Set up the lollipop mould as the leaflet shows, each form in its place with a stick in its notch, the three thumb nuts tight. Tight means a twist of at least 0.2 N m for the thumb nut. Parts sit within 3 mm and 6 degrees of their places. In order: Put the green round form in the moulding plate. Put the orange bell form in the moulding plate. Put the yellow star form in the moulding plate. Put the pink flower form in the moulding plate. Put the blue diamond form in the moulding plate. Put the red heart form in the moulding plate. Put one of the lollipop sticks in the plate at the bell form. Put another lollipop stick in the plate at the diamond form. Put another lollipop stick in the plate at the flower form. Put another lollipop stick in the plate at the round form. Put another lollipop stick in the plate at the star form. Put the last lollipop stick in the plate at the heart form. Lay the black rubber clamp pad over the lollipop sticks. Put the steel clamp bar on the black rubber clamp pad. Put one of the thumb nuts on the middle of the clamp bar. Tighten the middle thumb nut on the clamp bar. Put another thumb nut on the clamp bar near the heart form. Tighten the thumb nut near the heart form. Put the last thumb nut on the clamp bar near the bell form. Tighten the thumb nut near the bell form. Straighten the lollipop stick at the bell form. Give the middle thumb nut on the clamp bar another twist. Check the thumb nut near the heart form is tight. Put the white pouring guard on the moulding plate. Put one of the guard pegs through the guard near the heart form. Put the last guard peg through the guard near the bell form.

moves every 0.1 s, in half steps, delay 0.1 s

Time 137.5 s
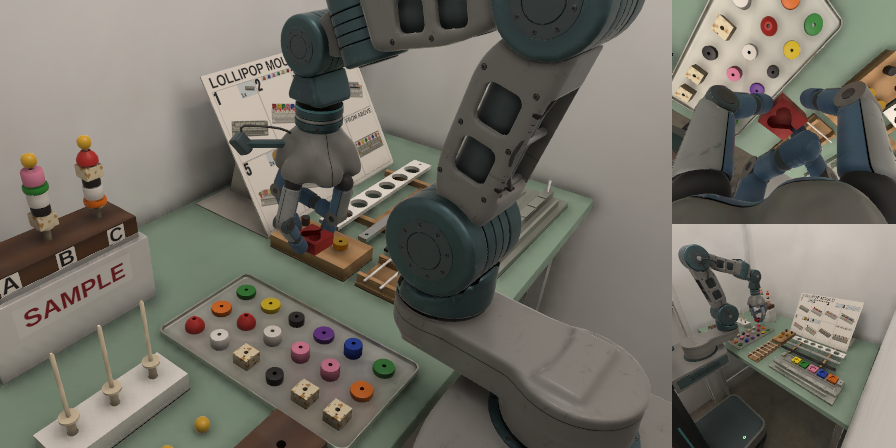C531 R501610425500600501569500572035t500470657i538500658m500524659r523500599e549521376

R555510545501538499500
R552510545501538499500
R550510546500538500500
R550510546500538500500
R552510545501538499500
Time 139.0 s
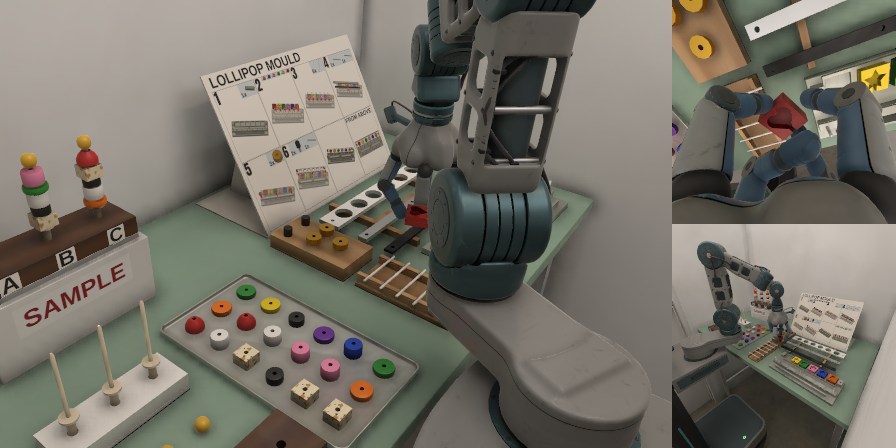C531 R542620460501600500597499476035t500470657i538500658m500524659r523500599e547519396

R549514536501536499500
R545512535501534499500
R541512533503532500500
R537510531503528500500
R530510524500522500500
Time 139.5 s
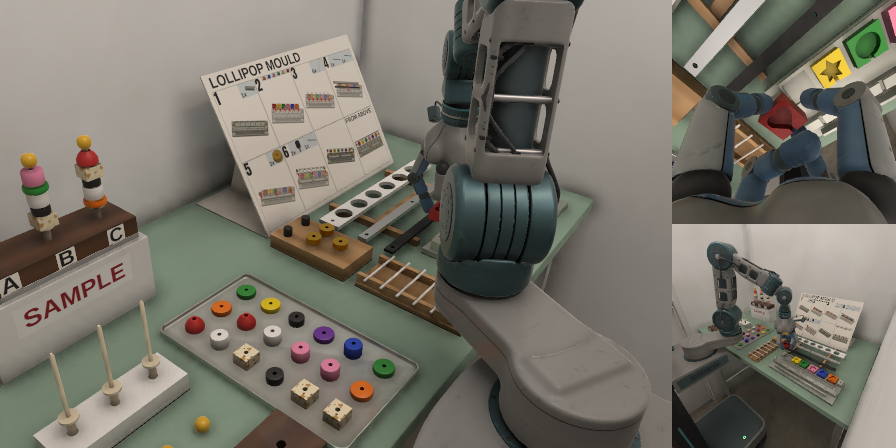C531 R555624470501600500583499444035t500470657i538500658m500524659r523500599e551520409

R525514518500518500500
R515520511
R507526505501504499500
R500524500
R500516500
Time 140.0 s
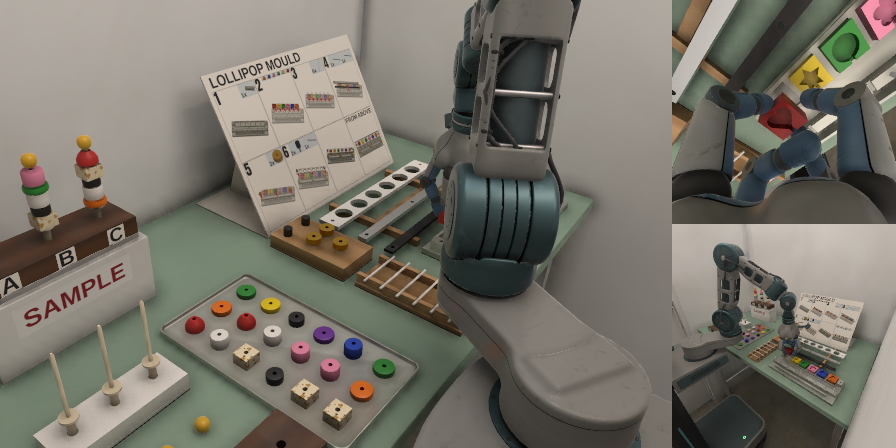C531 R558629473501600500578499437035t500470657i538500658m500524659r523500599e552521415

R500508500
hold
hold
hold
Rt500503500i511500501m500496498
Rt500504500i513500502m500494497
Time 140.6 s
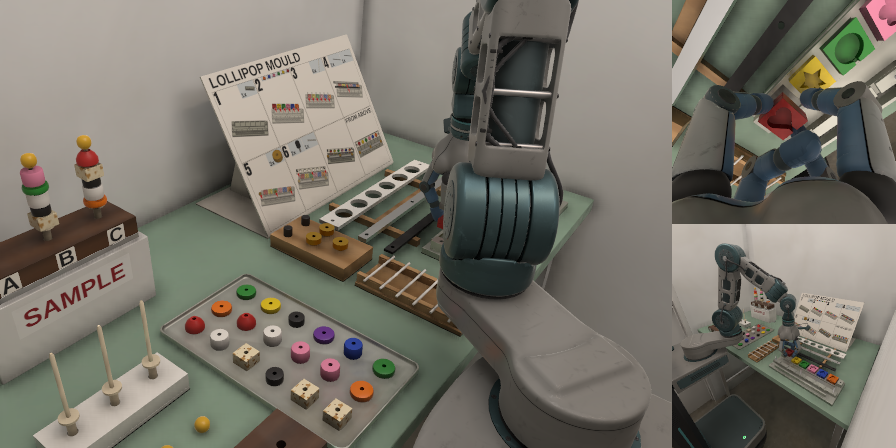C531 R558631473501600500578499437036t500470658i539500658m500524659r523500599e552521416

Rt500505500i513500502
Rt500507499i513500501m500491496
Rt500508497i513500500m500489495
Rt500509496i513500500m500488495
Rt500509494i513500499
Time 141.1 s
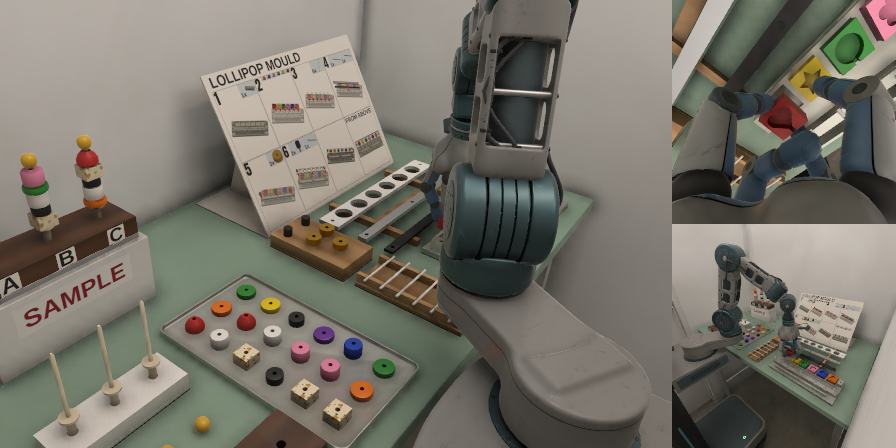C531 R558631473501600500578499437035t500471658i560500660m500525658r523500599e552521416

Ri513500499
Rt500509494i513500498m500488495
Rt500509496i513500498
hold
hold
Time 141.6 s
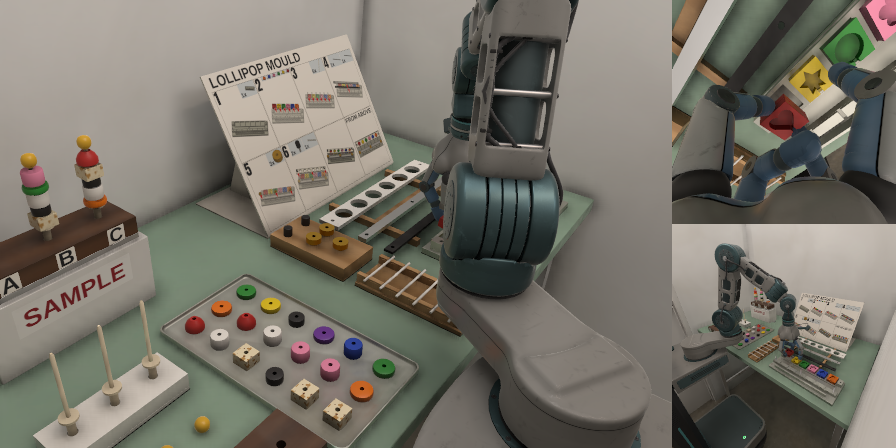C531 R558631473501600500578499437034t500473655i578500658m500526658r523500599e552521416

hold
hold
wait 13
Rt500498504i502500501m500494498
Rt500500503i513500496m500491497
Rt500501503i513500496m500490496
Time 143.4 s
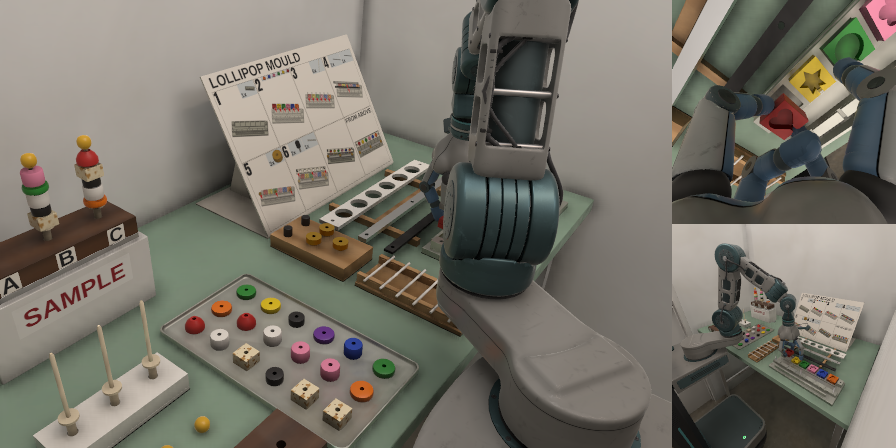C531 R558631473501600500578499437036t500470659i583500657m500524658r523500599e552521416

Rt500503501i513500496m500490496
Rt500506499i513500495m500490496
Rt500508495i512500495
Rt500506496i512500494
Rt500505496i511500494
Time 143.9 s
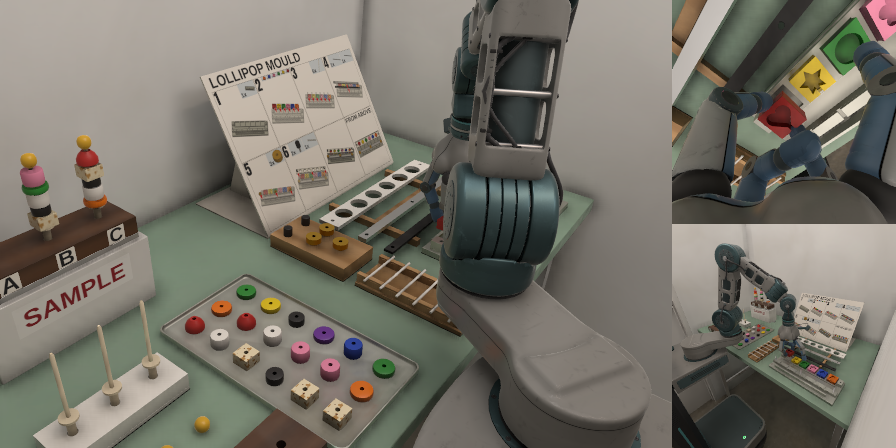C531 R558631473501600500578499437034t500469659i601500651m500522658r523500599e552521416

Rt500506495i509500495
hold
hold
hold
hold
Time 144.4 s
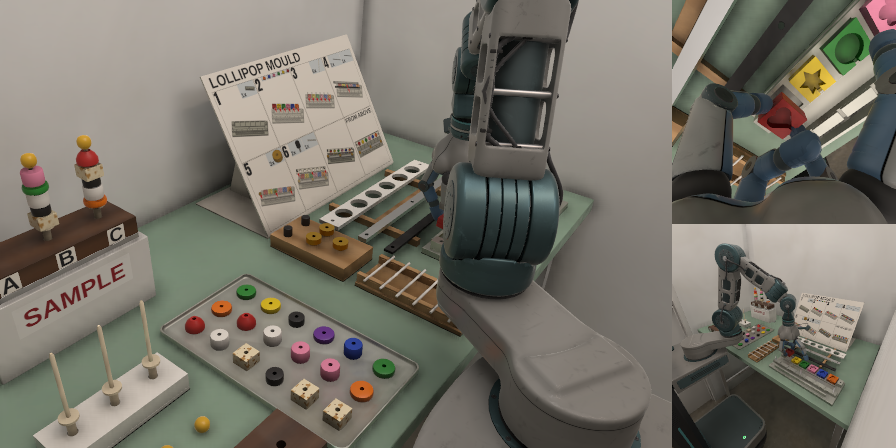C531 R558631473501600500578499437034t500469656i610500646m500523658r523500599e552521416

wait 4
R500506500497500497500
R500512500493500493500
R500516500492500491500
R499518499493500490500
R500516500496498493500
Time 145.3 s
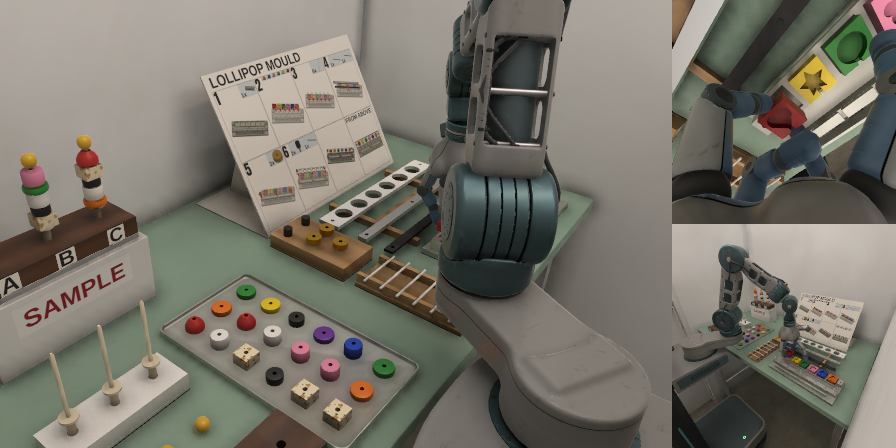C531 R559634473506600496578492437034t500469656i611500646m500523658r523500599e551523420

R500514500
R500510500499500499500
R500508500
hold
hold
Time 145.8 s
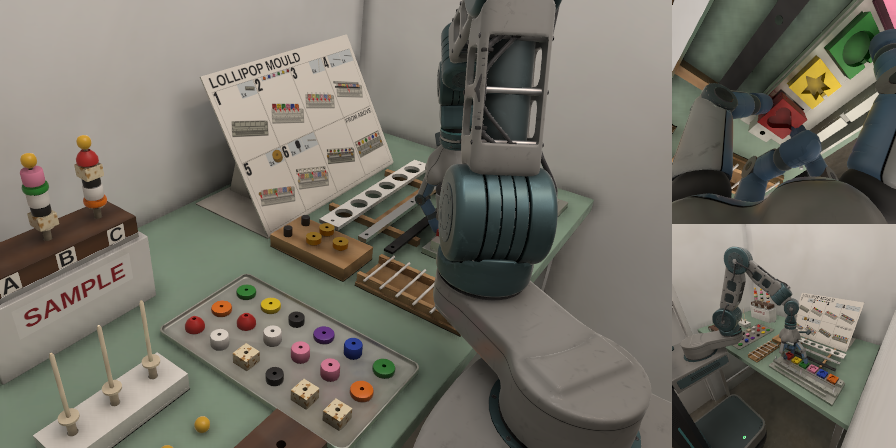C531 R559637473509599494578489438034t500469656i611500646m500523658r523500599e550524423

hold
R500502500
R501502499
R501502499
R500504500
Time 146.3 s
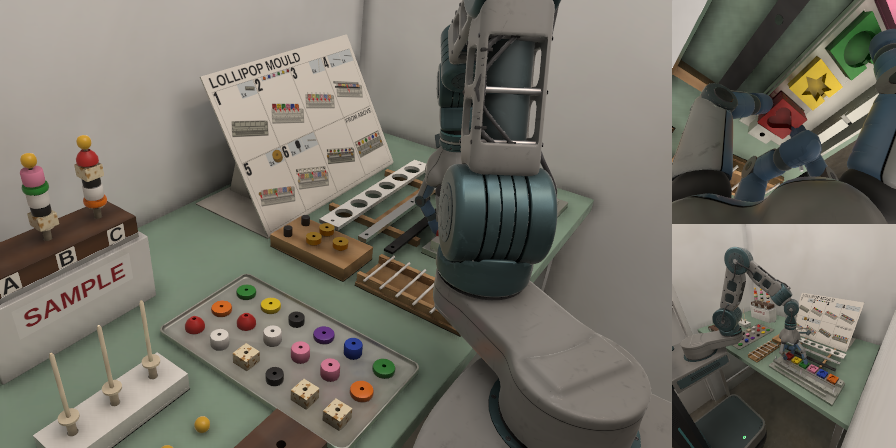C531 R559637472509599494578489438034t500469656i611500646m500523658r523500599e550524423

hold
R500504500
R500504500
hold
R501504499t500504503i504500498m500499499
